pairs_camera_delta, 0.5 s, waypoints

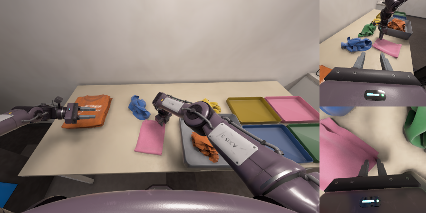R 27 126 848, 1 64 77, 79 -48 39, 24. L -385 38 659, 86 4 51, 33 73 -60, 44. Base. Head 0 50. Camera 754, -1 -64 -77

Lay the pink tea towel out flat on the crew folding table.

R: position x=-3 y=+2 z=-1 rotation rx=-0.2 ry=-0.2 rz=+0.1 grip=-19 | L: position x=+0 y=+0 z=+0 | base forward=+0 left=+0 turn_left=+0.0
